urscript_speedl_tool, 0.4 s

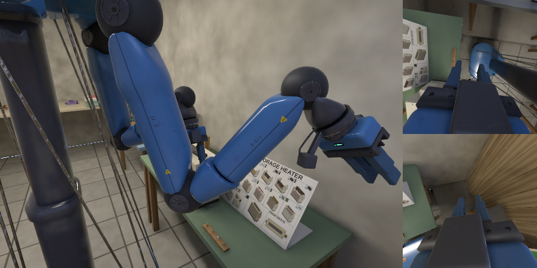R 338 199 353, 71 70 -11, 30 -44 -85, 27. L -16 320 621, 18 94 -28, -88 3 -47, 39. Base. Camera 708, 0 32 95, 100 0 0

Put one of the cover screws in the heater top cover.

speedl(in_tool([-0.002, -0.001, 0.002, 0.00, 0.00, 0.00]), a=5) # right
rq_move(182) # right
speedl(in_tool([-0.026, -0.081, 0.124, 0.01, -0.12, -0.08]), a=5) # left
rq_move(150) # left
set_base([0.000, 0.000, 0.000])
